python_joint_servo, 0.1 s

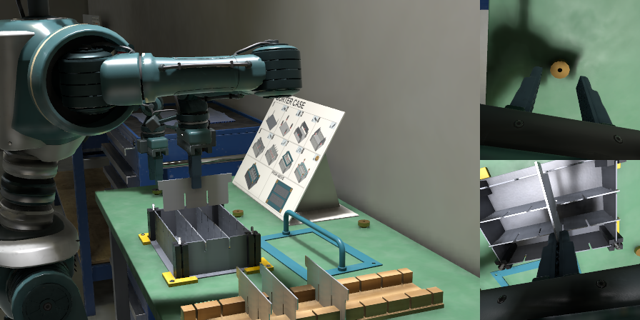R joints 91 22 -101 120 -94 81 -72, 321 -31 152, 0 0 -100, 16 99 0, 1. L joints 87 73 -114 96 -94 63 20, 408 430 49, 0 0 -100, -7 -100 0, 46. Torso joints 483. Base. Camera -262 -1315 529, 46 86 -23, 88 -48 -3
right.servo_j([1.591, 0.381, -1.756, 2.097, -1.645, 1.408, -1.262])
right.gripper.move(0.001)
left.servo_j([1.512, 1.279, -1.988, 1.681, -1.649, 1.101, 0.349])
left.gripper.move(0.046)
torso.move(0.483)
base.move(0.000, 0.000, 0.000)

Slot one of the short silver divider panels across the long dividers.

right.servo_j([1.565, 0.381, -1.780, 2.090, -1.683, 1.390, -1.261])
right.gripper.move(0.000)
